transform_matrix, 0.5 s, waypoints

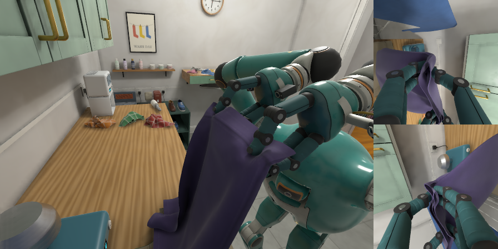R 517 5 1305, 91 -17 -38, -35 18 -92, 0, tips 0 -11 145, 12 3 146, -12 3 146. L 549 121 1305, 91 -16 -37, 34 -18 92, 0, tips 0 -6 141, 12 -22 146, -12 -21 145. Base. Camera 728 252 1433, -42 -79 -44, -89 45 3
right matrix: -0.220 -0.355 0.909 0.517 -0.970 0.177 -0.165 0.005 -0.102 -0.918 -0.383 1.305; gripper: 0.000; thumb: 0.000 -0.011 0.145; index: 0.012 0.003 0.146; middle: -0.012 0.003 0.146
left matrix: 0.215 0.344 0.914 0.549 0.970 -0.184 -0.160 0.121 0.113 0.921 -0.373 1.305; gripper: 0.000; thumb: 0.000 -0.006 0.141; index: 0.012 -0.022 0.146; middle: -0.012 -0.021 0.145
base: 0.000 0.000 0.000

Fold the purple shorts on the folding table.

right matrix: -0.214 -0.240 0.947 0.555 -0.957 0.245 -0.154 -0.029 -0.195 -0.939 -0.283 1.357; thumb: 0.000 0.017 0.129; index: 0.012 -0.019 0.134; middle: -0.012 -0.017 0.134
left matrix: 0.211 0.235 0.949 0.584 0.957 -0.247 -0.151 0.086 0.199 0.940 -0.277 1.367; thumb: 0.000 -0.024 0.128; index: 0.012 -0.002 0.139; middle: -0.012 -0.004 0.139
